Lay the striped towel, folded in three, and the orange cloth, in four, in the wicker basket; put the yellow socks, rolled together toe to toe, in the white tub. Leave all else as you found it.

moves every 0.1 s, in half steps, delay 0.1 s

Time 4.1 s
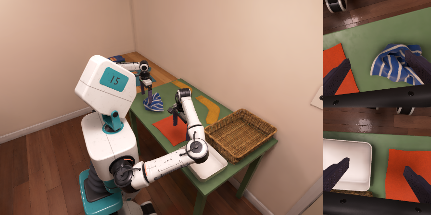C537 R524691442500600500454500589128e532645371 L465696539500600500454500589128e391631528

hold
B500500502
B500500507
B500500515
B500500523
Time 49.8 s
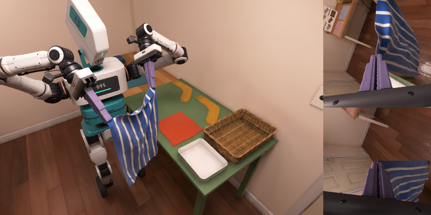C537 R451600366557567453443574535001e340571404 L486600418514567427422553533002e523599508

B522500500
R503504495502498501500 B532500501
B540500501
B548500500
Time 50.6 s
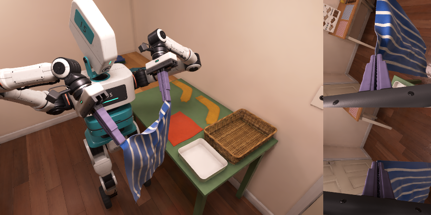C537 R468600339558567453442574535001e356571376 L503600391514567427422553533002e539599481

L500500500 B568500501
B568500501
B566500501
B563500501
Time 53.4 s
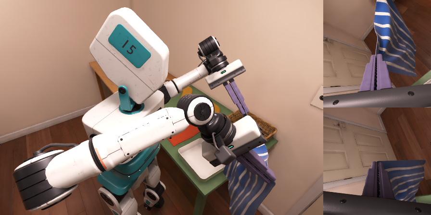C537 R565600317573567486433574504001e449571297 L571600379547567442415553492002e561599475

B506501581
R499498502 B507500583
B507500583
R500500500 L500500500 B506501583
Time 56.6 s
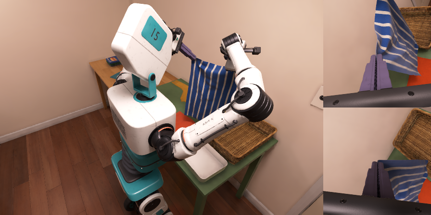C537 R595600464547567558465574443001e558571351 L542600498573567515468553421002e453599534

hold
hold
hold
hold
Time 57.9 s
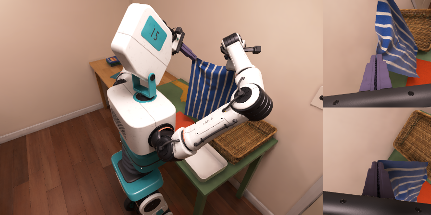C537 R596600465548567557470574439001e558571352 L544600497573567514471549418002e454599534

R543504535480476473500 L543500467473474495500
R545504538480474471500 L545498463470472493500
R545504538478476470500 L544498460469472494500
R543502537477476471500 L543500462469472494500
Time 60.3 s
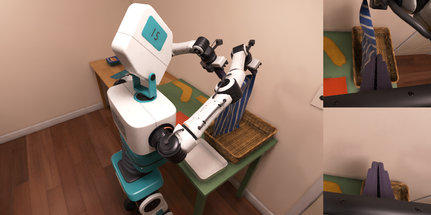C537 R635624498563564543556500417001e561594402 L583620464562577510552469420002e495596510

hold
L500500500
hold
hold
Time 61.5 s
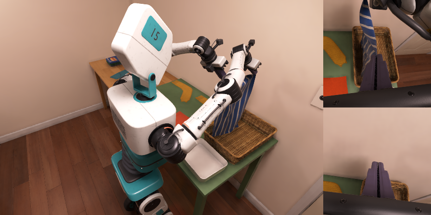C537 R635623498564564543556500417001e561594402 L583620464562578510552469420002e495596510

hold
hold
hold
hold
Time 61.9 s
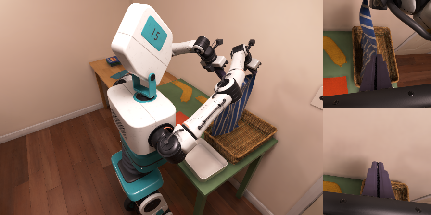C537 R635623498564564543556500417001e561594402 L583620464562578510552469420002e495596510

hold
hold
hold
hold
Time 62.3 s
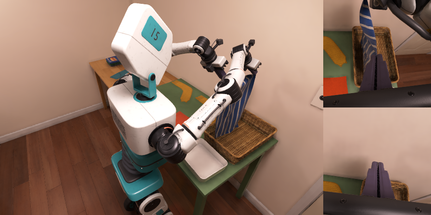C537 R635623498564564543556500417001e561594402 L583620464562578510552469420002e495596510

hold
hold
hold
hold
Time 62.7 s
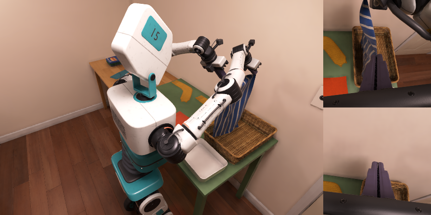C537 R635623498564564543556500417001e561594402 L583620464562578510552469420002e495596510

hold
hold
R503514495 L503514495498500499500e499500502
R506528489 L506526489497500501500
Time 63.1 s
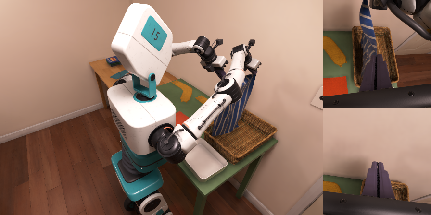C537 R635624498564564543556500417001e561594402 L583620464562578510552469420002e495596510

R509532487 L509532487497502501500
R509532487 L509532487497502501500
R508532489 L507530488497500501500
R507532488e509500484 L507530488496500500500
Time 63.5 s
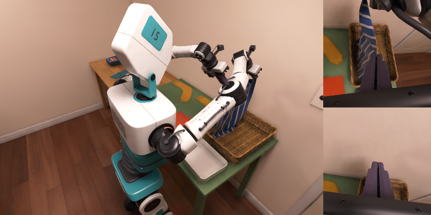C537 R636631495564564543556500417001e564594397 L585627462562578508551468420002e497598510

R508532486 L509532487
R509530487498498499500 L508532489497500501500
R510532485 L509530484497502501500
R512530482 L512530482496502500500
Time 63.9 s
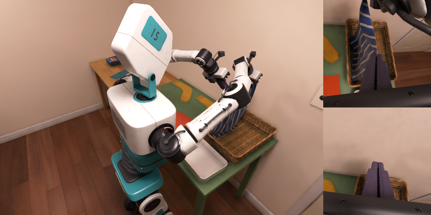C537 R638638492564564543556499417001e567595394 L587634459562579506551466421002e499602510

R518530471 L518530471496500500500
R526530462499498502500 L526530462496500500500
R529528455 L529528455496500500500
R530528453499498502500 L530528453494502499500
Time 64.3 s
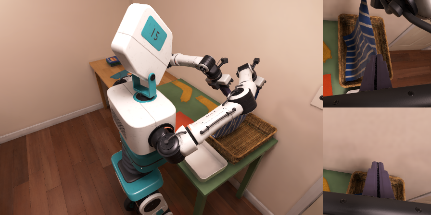C537 R643644485563565543557500418001e570596388 L591641452561579503551464422002e502605506

R529528455499496502500 L529528455494502499500
R529530455 L529530455494502499500
R529530455499498502500 L529530455
R529528455497498501500 L529528455495500497500
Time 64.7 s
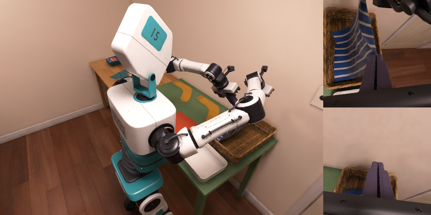C537 R649651475561566544559500419001e575599379 L598647442561579499550461423002e508609499

R529528455497498501500 L529528455494500499500
R527528458499498502500 L527526458494502499500
R517518473 L516516475
Re500496496 L505504491
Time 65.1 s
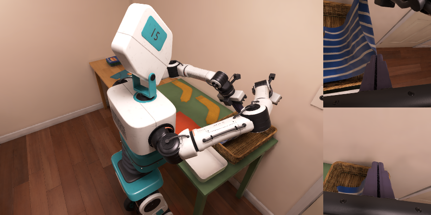C537 R656657465560567545560500420001e578602371 L604653432562579496549458424002e513612491

hold
hold
hold
hold
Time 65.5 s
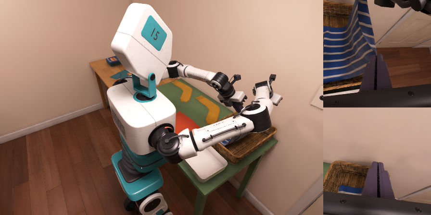C537 R656657465560567545560500420001e578602371 L604653432562578496549457424002e513613490

hold
hold
L500500500
hold
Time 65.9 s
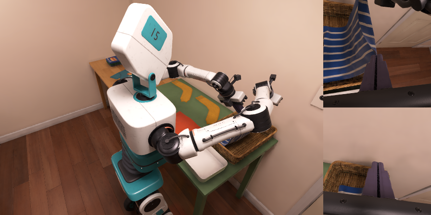C537 R656657465560567545560500420001e578602371 L604653432562578496549457424002e513613490

hold
hold
hold
R499500502 L499502502
R492506510 L492508510502500501500
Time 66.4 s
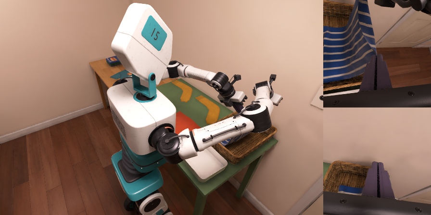C537 R656657465560567545560500420001e578602371 L604653432562578496549457424002e513613490

R485514519 L484514521503500504500
R478522531 L475522534503500506500
R472528539500502500500 L468530542505500507500
R470534543 L467536544507500508500
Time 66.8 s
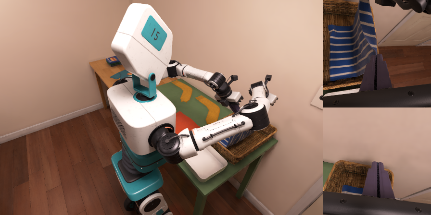C537 R652660470560567545560500420001e577602374 L600657437560580498550461423002e512614494

R470538543 L469540545507500508500
R470542543 L471546545505500507500
R469546545500498500500 L471550545503500506500
R471550545 L471550545502502508500
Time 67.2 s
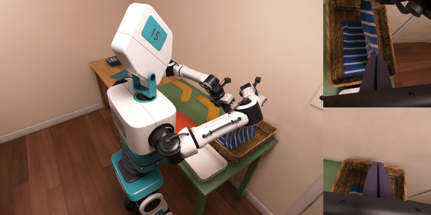C537 R645669480560567544559500419001e576605382 L593666447556583501551467421002e508617503

R473548545500498500500 L471550545502502508500
R471548545500496500500 L471552545502500508500
R471550545e492540536 L471552545503500506500
R471550545500498500500 L471552545503502506500
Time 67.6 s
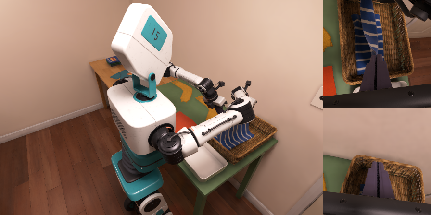C537 R639680490559567545561500421001e574611391 L587677457551586502552471420002e503622511

R471548545500498500500 L471552545502502508500e471514532
R471548545501496498500 L471550545502500508500
R474548538 L475550537503500506500
R498548504 L496552503500500504500
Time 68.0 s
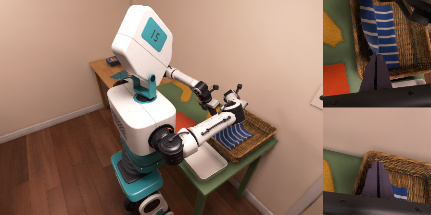C537 R632691500558567547563500422001e571621400 L580689467547588503553475419002e497626518

R522550464 L521552466498500504500
R534550446501498498500 L533552447496500503500
R535550444e526528457 L536552447496502503500
R532550449500498500500 L534552450495502502500
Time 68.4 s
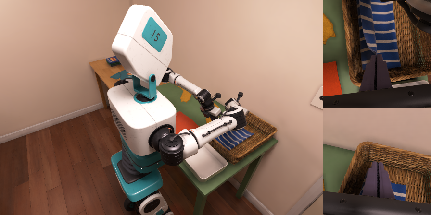C537 R637702493559566547563499422001e573626398 L585701460544590501553475419002e501632514

R534550450 L532552449
R532552449 L532554449496502500500
R531552451501500498500 L531554451495502502500
R529552455 L528554456495500502500
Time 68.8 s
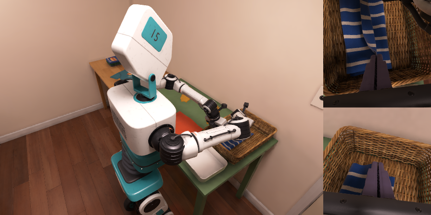C537 R644713482558566548564500423001e577633390 L592713449543590498552473419002e508640503

R526552462 L526554462496500500500
R517550473501498498500 L517552473
R509546487 L509546484
R503528495501500498500 L503526495
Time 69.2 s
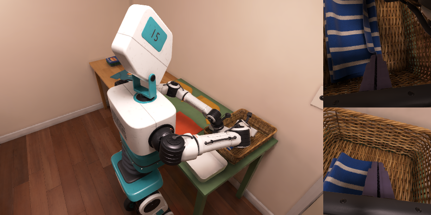C537 R649725474558565549565500424001e578641386 L597724442542591495552471420002e512647493

L500508500
hold
L500502500499500502500
R500504500
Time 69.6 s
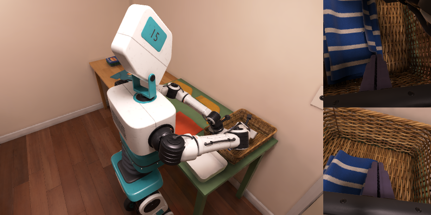C537 R649726474559564549564500423001e577644385 L597726441543590495552471420002e512649491

L501500498
R500500500500500500500
L500500500
hold
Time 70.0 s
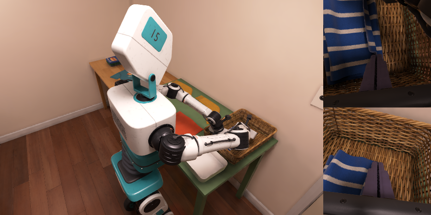C537 R649726474559564549564500423001e577644385 L597726441542591495553471420002e512649491

hold
hold
R500500500500500500518 L500500500500500500518
hold
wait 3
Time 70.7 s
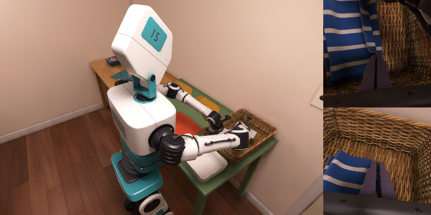C537 R649726474559564549564500423016e577644385 L597726441542591495552471420008e512649491

hold
R503490499 L499488497
R512456500 L500454491
R516424495497500501500 L500424488500502500500
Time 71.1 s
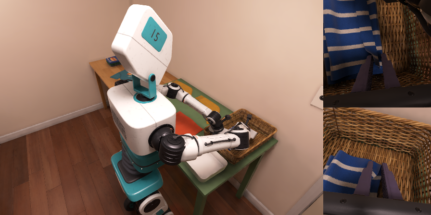C537 R649726474559564549564500423019e577643385 L597726441542591495552471420020e512649491

R508414486495498502504e516438470 L494416494502506501504
R495418479491496504500e515438460 L493418505504508500500
R483422468484494505500e510428460 L492424519506514501500e502478513
R471422461480492507506 L489428528508518502506e492454527
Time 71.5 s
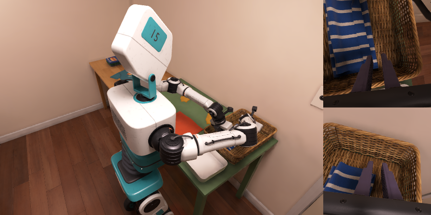C537 R651708471558567547565498424019e580631379 L596708440542591495549472418020e512640495

R468424458477492508500 L488430534509518500500
R468426455477490508500 L488430534509520500500
R467426457477490508500 L489430533510520503500
R467426457477492508504 L488430534511518501504
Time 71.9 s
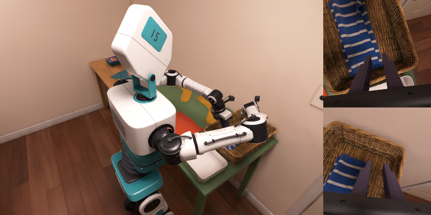C537 R645691462551576540570489430025e581615370 L593692447541591495537478410026e510630501

R467426457477492508500 L487430532509518500500
R473434462480492507500 L491438529508516502500
R484464480488496505500 L496464516504510502500
R497492494
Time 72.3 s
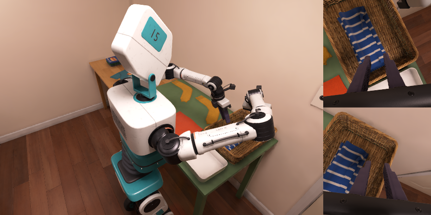C537 R637675453545584530575482437029e579605364 L591677454540592496524485404030e507622505

hold
hold
R496520511503506499496 L487502520504506502500
R493544526505510498488 L470506543506514506500
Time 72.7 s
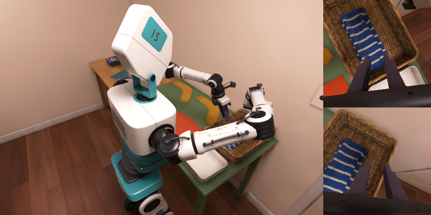C537 R637674452544585529576482437029e579604364 L591676455539592495523485404030e507621506

R490570543506516497500e500520546 L456508565506522510500
R487584552509520496480e498528563 L446510578505526512500
R485590556512520495500e498542567 L442508585507528513500
R486590554512520495490e494548570 L441510584508528514500
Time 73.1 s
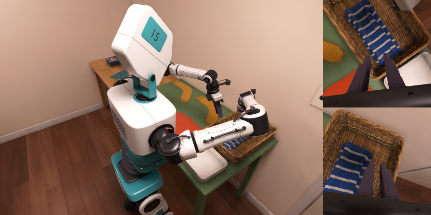C537 R635688461549583528567484428009e579609374 L582677467533594494509491401030e499622515

R490586552512520495500 L442510582507528513500
R496582545511518497500 L441510584506530515500
R509572534505512498500 L441510584508530514500
R523562524 L442510582508528514500
